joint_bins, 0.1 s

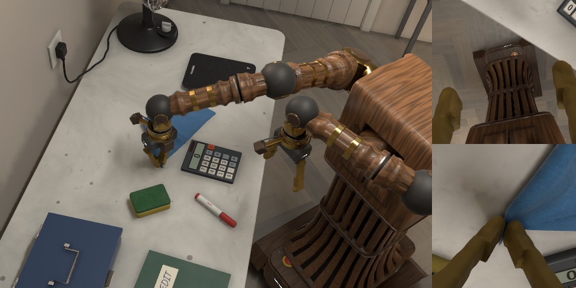R joints 114 -5 -38 52 38 -72 59, 609 -342 762, 0 0 -100, -100 -7 0, 2. L joints 120 1 86 74 119 95 -106, 426 -62 919, 0 0 -100, 0 -100 0, 100. Torso joints 166. Camera 1096 444 1965, -42 -48 -77, -82 56 10

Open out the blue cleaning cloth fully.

128 128 128 127 128 128 128 108 128 128 128 128 128 128 128 255 128
